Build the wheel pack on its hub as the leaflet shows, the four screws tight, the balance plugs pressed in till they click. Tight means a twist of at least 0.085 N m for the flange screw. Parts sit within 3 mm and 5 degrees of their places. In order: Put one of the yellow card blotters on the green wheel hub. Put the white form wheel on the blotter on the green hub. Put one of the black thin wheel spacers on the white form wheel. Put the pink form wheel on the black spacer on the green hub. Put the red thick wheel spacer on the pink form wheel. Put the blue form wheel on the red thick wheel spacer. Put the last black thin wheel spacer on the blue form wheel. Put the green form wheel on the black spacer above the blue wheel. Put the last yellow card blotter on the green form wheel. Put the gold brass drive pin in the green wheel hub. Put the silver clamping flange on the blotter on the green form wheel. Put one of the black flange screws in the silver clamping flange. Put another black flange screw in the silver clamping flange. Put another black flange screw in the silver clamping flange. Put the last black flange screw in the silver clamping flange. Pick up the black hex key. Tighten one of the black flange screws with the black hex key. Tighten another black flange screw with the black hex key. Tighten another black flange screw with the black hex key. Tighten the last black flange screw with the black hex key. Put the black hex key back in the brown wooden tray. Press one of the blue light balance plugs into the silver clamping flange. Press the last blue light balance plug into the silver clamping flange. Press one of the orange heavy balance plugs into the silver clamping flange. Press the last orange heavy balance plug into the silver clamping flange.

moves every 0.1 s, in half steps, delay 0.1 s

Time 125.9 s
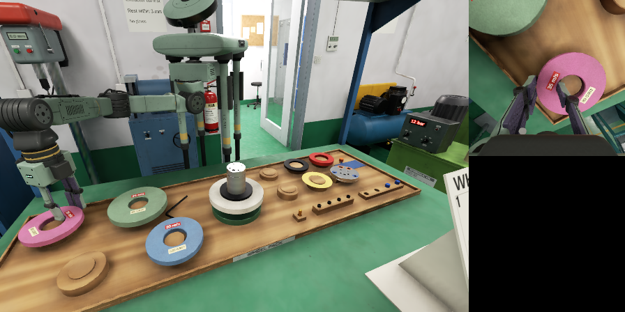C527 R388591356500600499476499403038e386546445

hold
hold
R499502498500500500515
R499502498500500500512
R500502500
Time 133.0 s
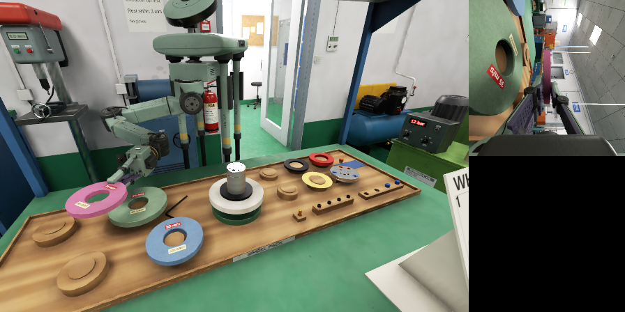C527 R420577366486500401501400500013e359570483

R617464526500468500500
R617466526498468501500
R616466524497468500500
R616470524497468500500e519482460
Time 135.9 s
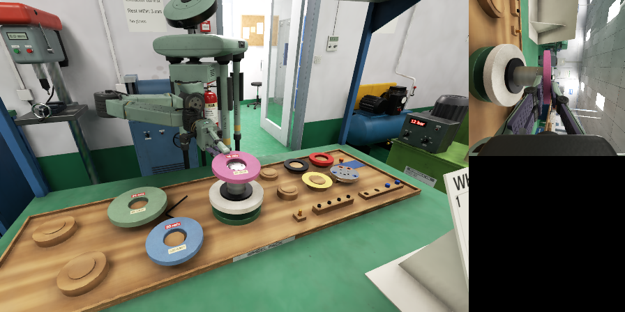C527 R489565381550514415507401488013e373548459

R496508501485500492500
R496512501482500489500
R496512501485502492500
R498514501490502495500
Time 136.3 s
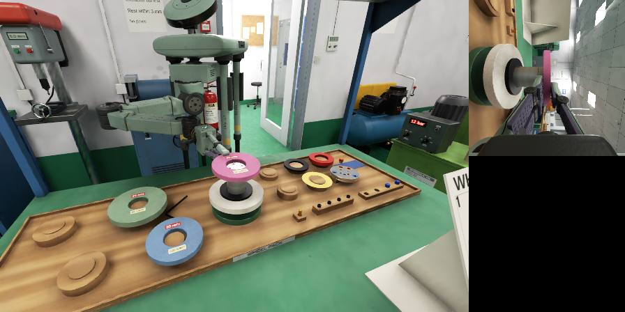C527 R489567381552502414501400498013e371560460

R499514498
hold
hold
hold
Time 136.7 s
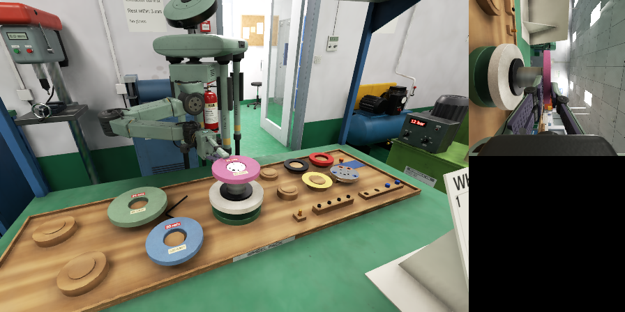C527 R489570381551500414500400500013e371567460

R497506500
R498514501
R500528500
R498540501
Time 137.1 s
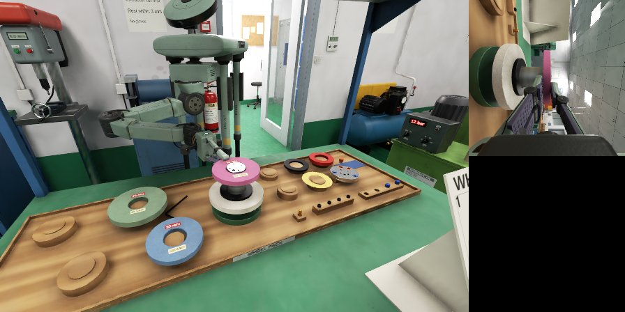C527 R489571381551500414500400500013e371568460

R498544501
R499540498
R500528500e504516505
R498518501e501504504
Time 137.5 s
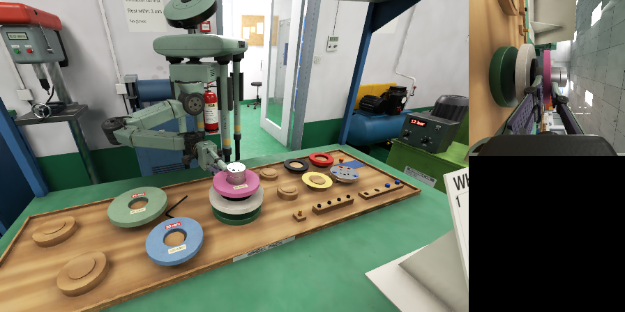C527 R489581381551500414500400500013e372577462

Re500502503
hold
hold
hold
R500500500500502500514
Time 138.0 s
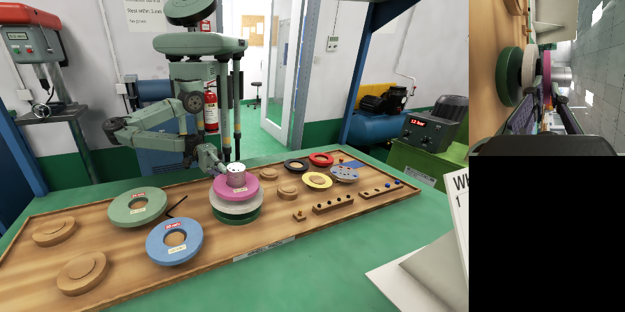C527 R489582381551500414500400500013e372577462

R500500500500502500506
hold
hold
R500506500
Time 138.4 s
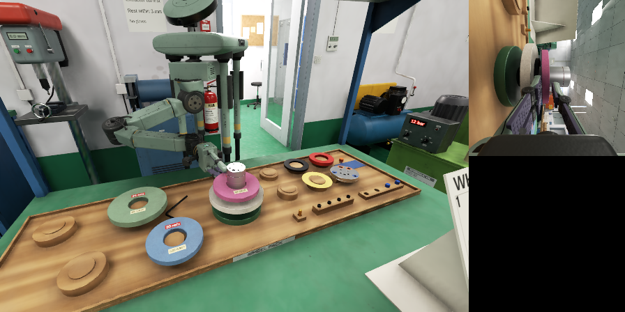C527 R489582381550500414500400500018e372577462

R498506501
R497506505
R492504509
R487504516
R487504519
R489498520
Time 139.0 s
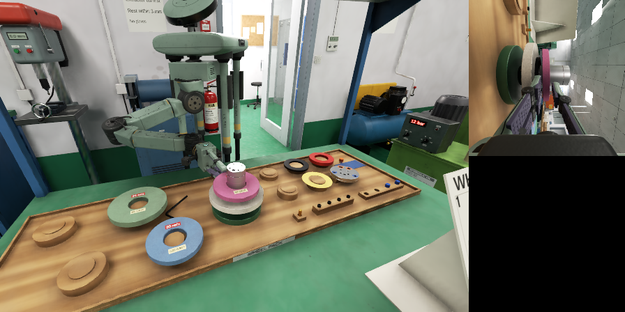C527 R487582383550500413500400500019e371577464

R488496523
R488496523
R490496516
R494496511
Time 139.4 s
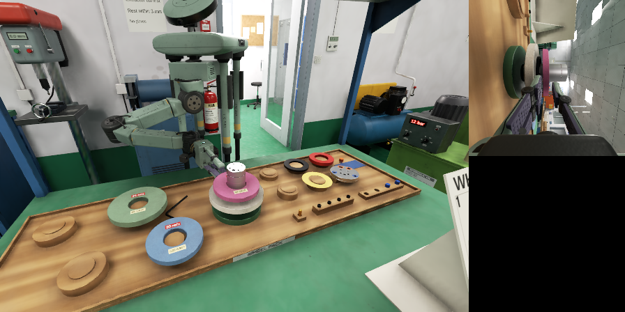C527 R485581387550500414500400500019e368577468

hold
hold
hold
hold
R502490499
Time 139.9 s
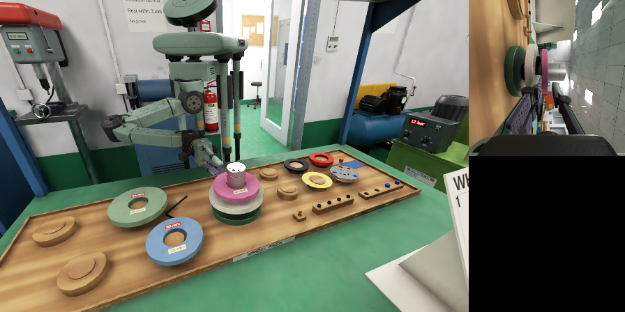C527 R484581389550500414500400500019e367577469

R505476496
R508464491
R511458485
R518472472
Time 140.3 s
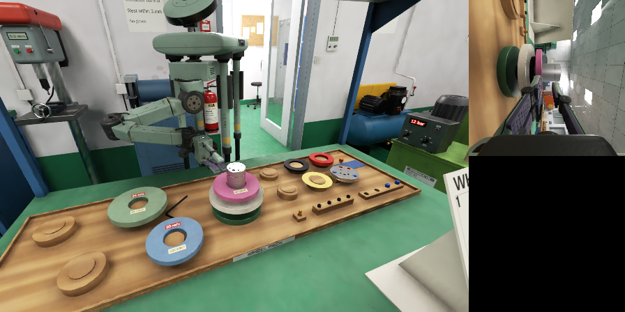C527 R485577388550500414500400500019e368573467

R525490462
R524500463
R516500473
R507500486
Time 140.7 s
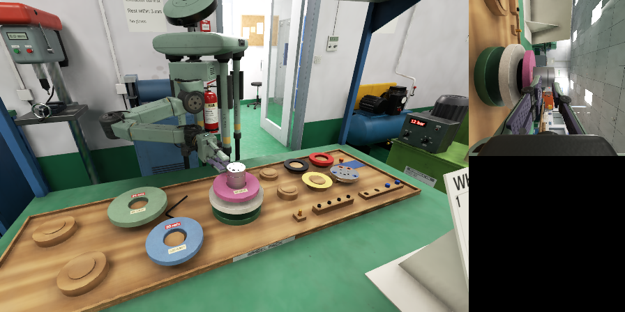C527 R489573381550500414500400500019e372570460

hold
hold
hold
R500502500
R500506500
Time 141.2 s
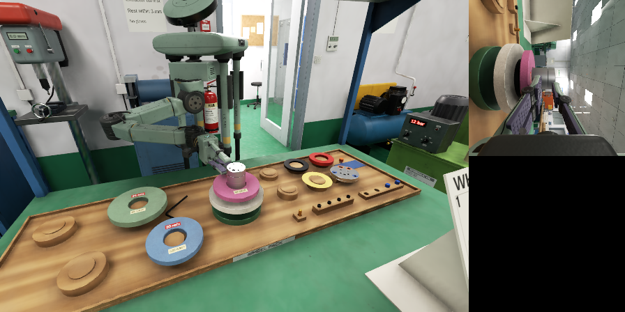C527 R490573379550500414500400500019e373570459

R500508500
R500510500
R500510500
R500510500
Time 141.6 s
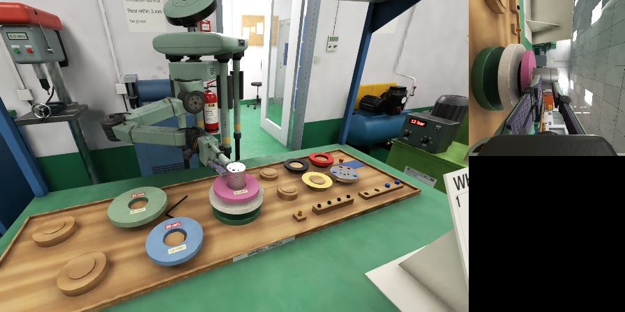C527 R490575379550500414500400500019e373572459

R500510500
R502510499
hold
hold
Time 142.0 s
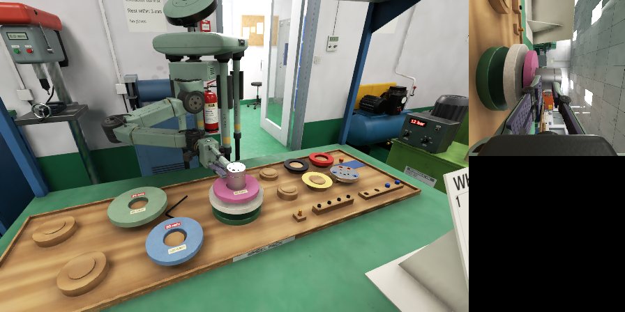C527 R490576379550500414500400500018e373574459

R497502503
R494496508
R489488520e485482513
R485474529e482470516
R495460528503498503500
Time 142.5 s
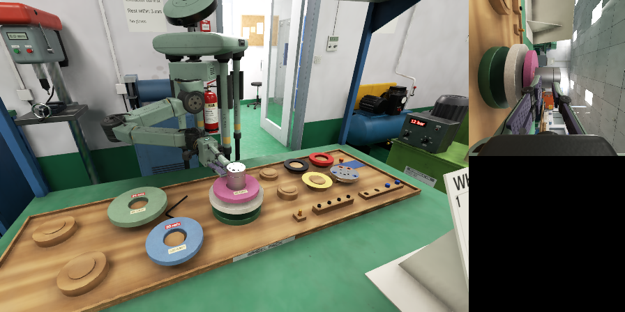C527 R489575381550500414500400500019e372572461

R513450521505496506540
R544448515512494514540
R577458513519492518540
R605480515524490524540
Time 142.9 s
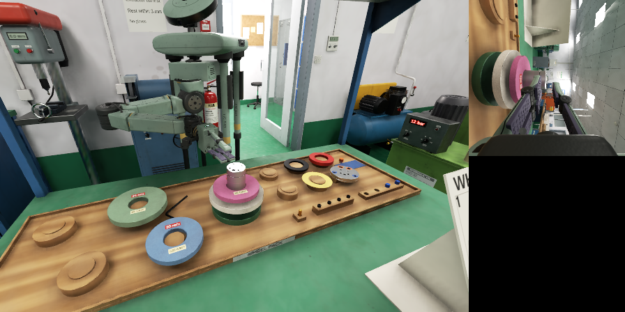C527 R492566386552506415505400496022e372557459

R620504520528490529540e610364432
R622518525529488533540e620402436
R620524529530488535540e617458436
R621530539534486537540e624492435
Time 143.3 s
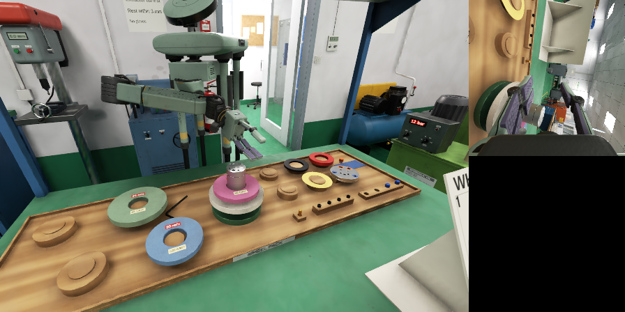C527 R516565389554532423526406479055e393531444

R618532548537486537540e633490446
R612530556537486537533e638500455
R609532562537484540500e646506464
R603536567539482543500
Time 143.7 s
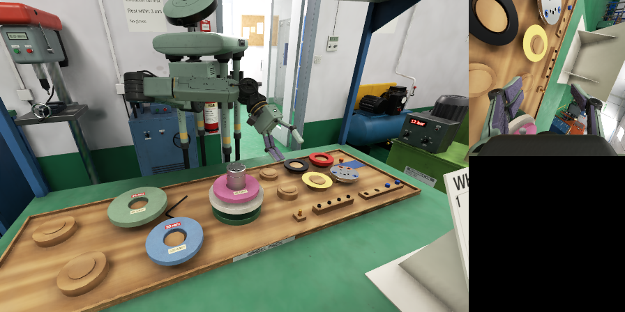C527 R541571399548564441552424460091e421530432

R597534572539484543500
R594534578539484543500
R592538582541482544500
R582536577539484543500
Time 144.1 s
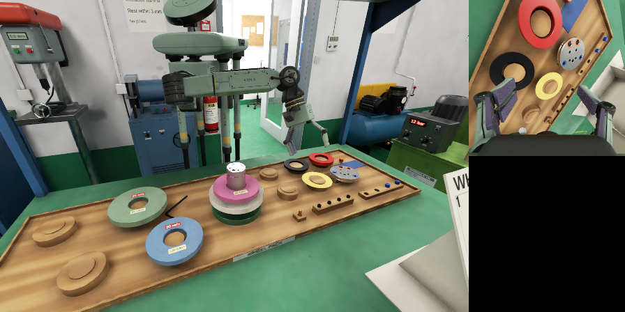C527 R563579414529591469577459451106e455531430

R574532571537486540500e655524554
R552522551526490527500e611508552
R532514534517492517500
R512506511508496506500
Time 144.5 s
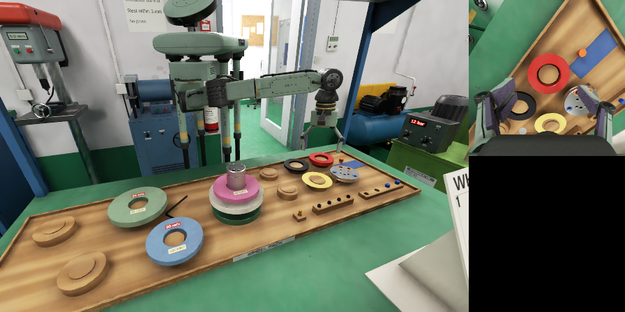C527 R578586429503600497589496454106e487535439

hold
R500500497
hold
hold
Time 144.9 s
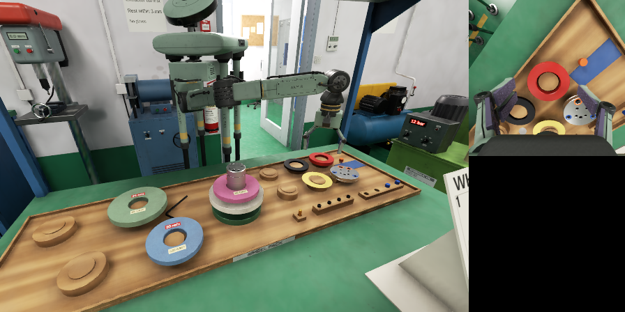C527 R580586430500600501590500456106e491536442

hold
R500500497
R502500496
hold
hold
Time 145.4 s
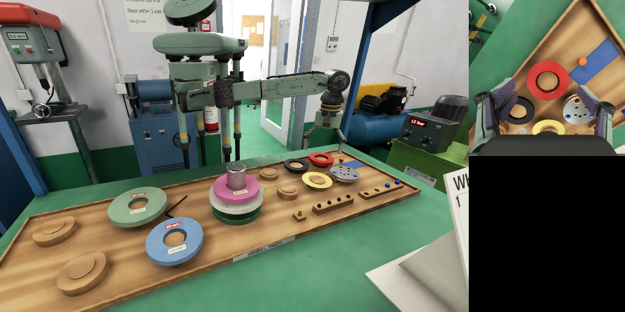C527 R580586430501600500590500455106e491536441

hold
R502512499
R502526499498502501500
R500536497
R500536497
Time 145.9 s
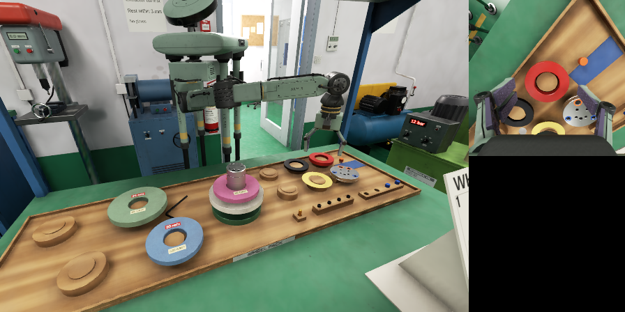C527 R580589429500600500589500455106e491538441

R499530498
R500520500500500500474
hold
R501502502
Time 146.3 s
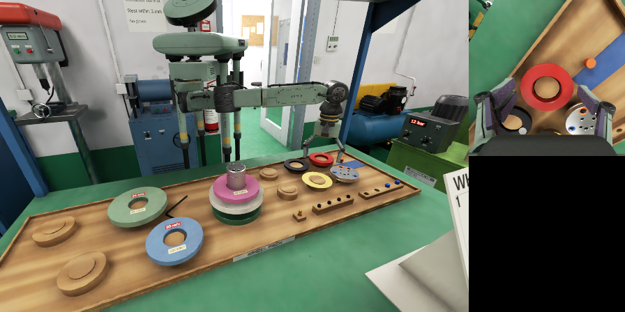C527 R580595429500600500589500455106e491541440

hold
hold
hold
hold
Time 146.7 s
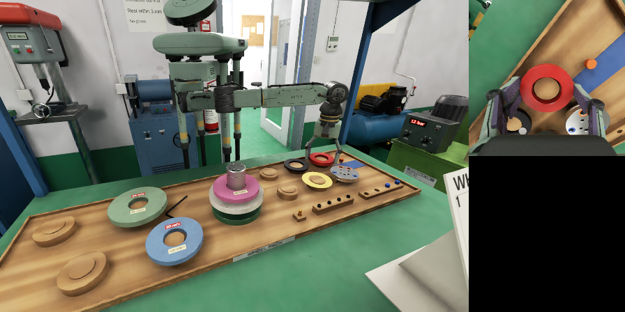C527 R580595429500600500589500455090e491541440

hold
hold
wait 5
R500494500
R497486500e498488501
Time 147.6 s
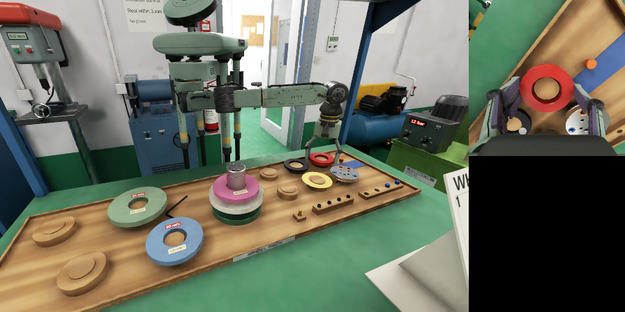C527 R580595429500600500589500455089e491541440

R489472494e490482498
R476460484e482478492
R454454465e460476481
R433456447e442476473
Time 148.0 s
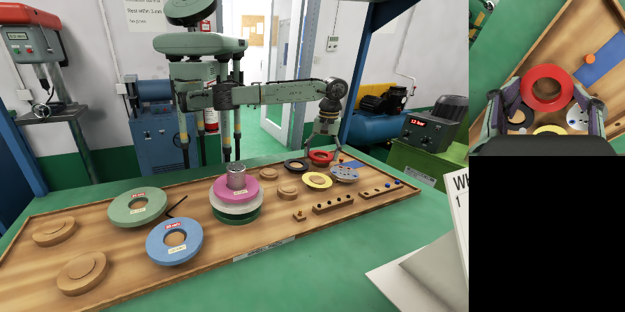C527 R578591428500600500589500455089e489538440

R415456436e426476469
R406458431e419478470
R399458423501500502500e415478475
R399458423e421480481
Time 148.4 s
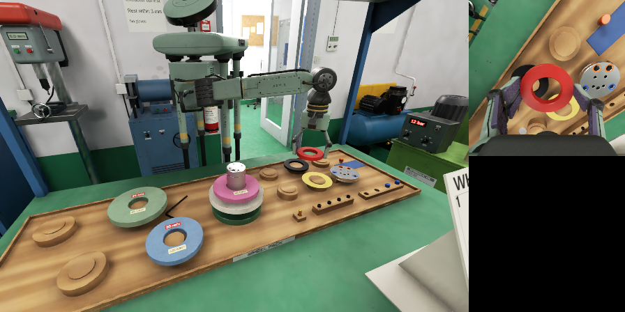C527 R561582415500600500589500455089e473533433

R401458425e423484487
R405458429e430484492
R406456428e439480497
R407456429e446482499
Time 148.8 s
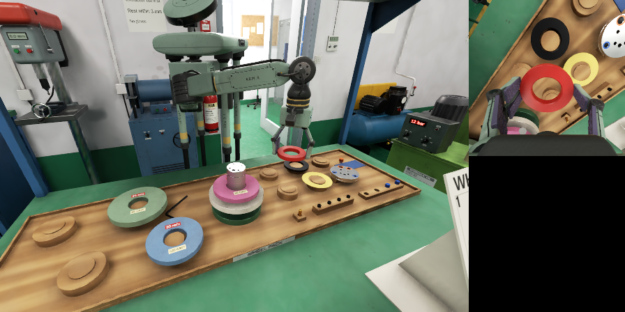C527 R540574399500600500589500455089e457530430

R406458428e446488502
R406460428e456488501
R406466428e461486504
R407470429e467488505
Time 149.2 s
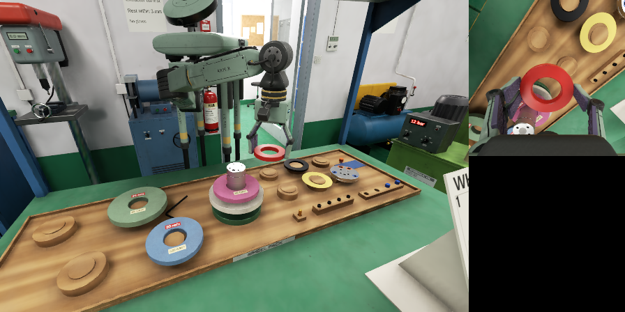C527 R519565384500600501589500455089e445527430

R411476434
R425486446
R447496464
R475502480
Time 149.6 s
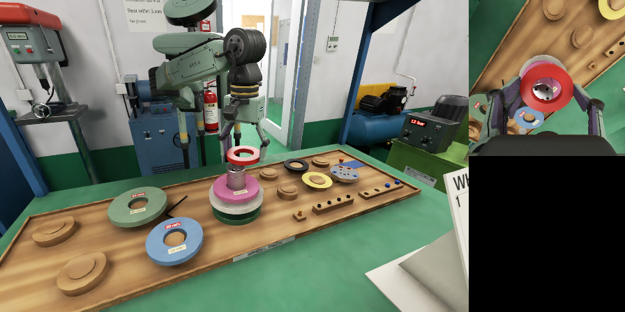C527 R503561371500600501589500455089e439526431

R491502492
R499502498
hold
hold
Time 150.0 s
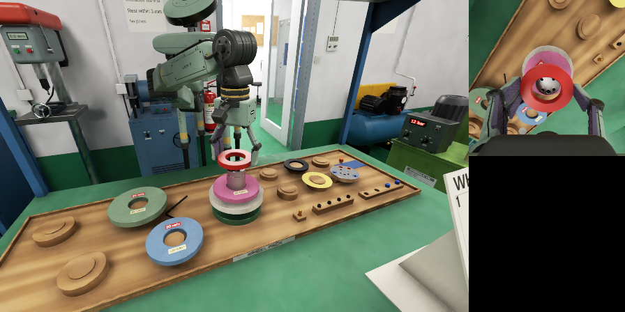C527 R497562367499600500589501455089e438527430

hold
R501500502491500502500
R503504503482500507500
R504506505479500510500e478484508
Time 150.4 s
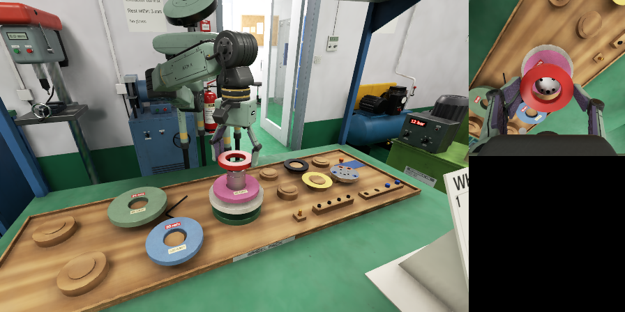C527 R497562367498600496589500455089e437526430

R504506505482500507500
R503508503490500504500
R500510500
R497508500
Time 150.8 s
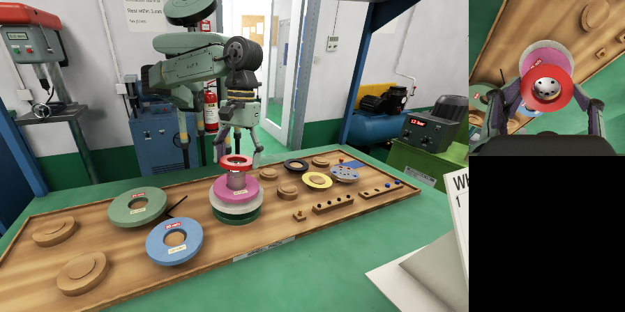C527 R498565368493599485589500455089e433524432

R498504501
R499500498
R499500496498500501500
R496498495
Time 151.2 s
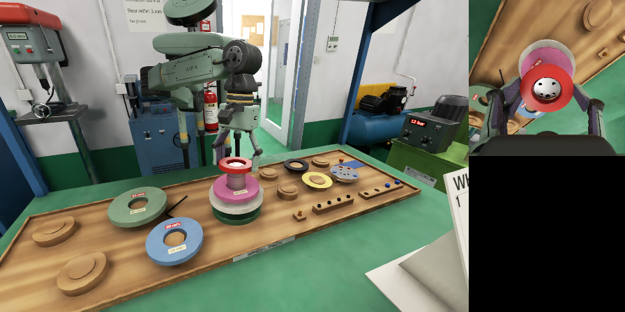C527 R498566368493599486589500455089e432525431

R497498497500500500500
R496500495507500496500
R496502495515500493500
R496502495518500493500
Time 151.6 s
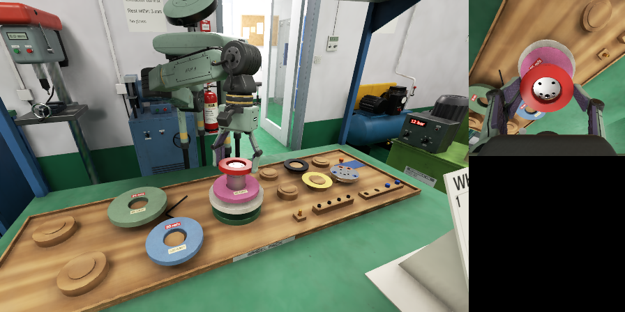C527 R498567367495599490589500455089e433526431

R496504495516500491500
R497508497509502495500
R499510498
hold
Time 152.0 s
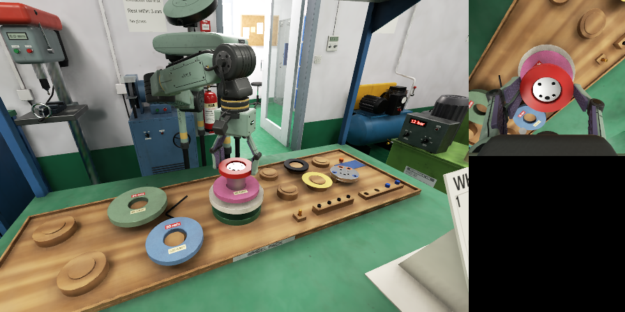C527 R497568367500600499589500455089e435529429

R497500500500500500500
hold
hold
R499502498
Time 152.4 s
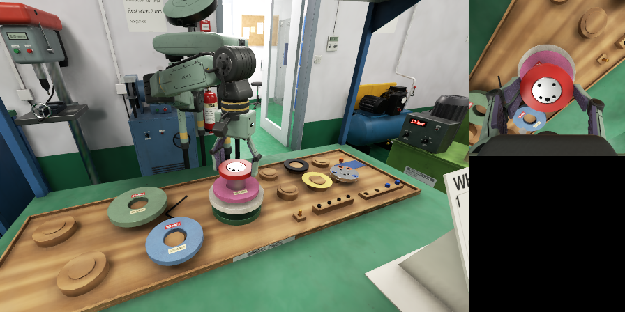C527 R497569367500600499589500455089e435530429

R499508498e500498500
R499522498e494502500
R499534498
R499540498
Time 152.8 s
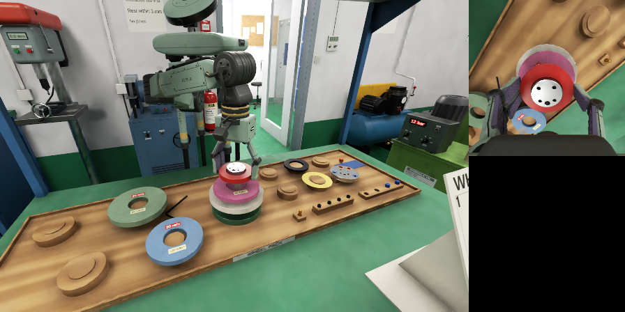C527 R497572367500600499589500455089e435530429

R499538498
R499526498
R499514498
hold
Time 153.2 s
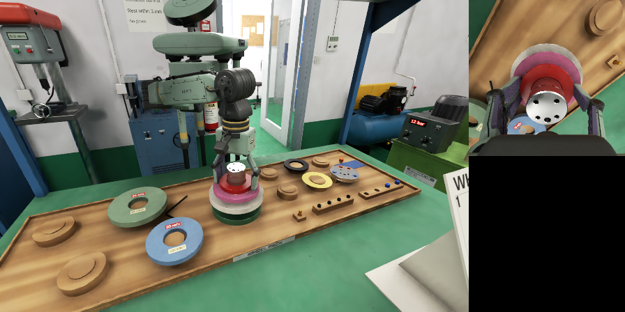C527 R497579367500600500589500455089e433534428

hold
R499502498500500500515
hold
hold
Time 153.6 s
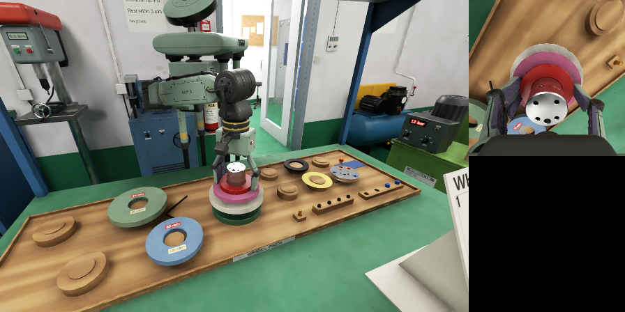C527 R497580367500600500589500455090e433535428

hold
hold
hold
R500498500
R500488500
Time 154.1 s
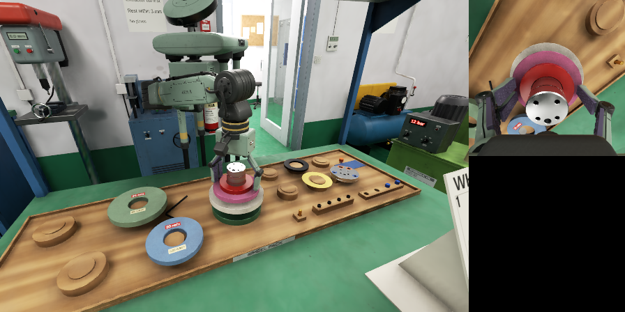C527 R497580367500600500589500455104e433535428

R501472502
R500448503
R500428503499502498500e512462511
R507424502495508491500e500460513
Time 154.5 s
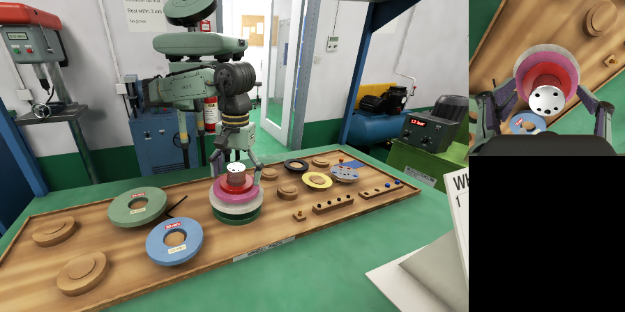C527 R497574367500600500589500455104e434532429

R514432501488516484460e482468513
R517452498479530473460e445484513
R516464494473542463460e412494518
R504472483465550456460e392500525
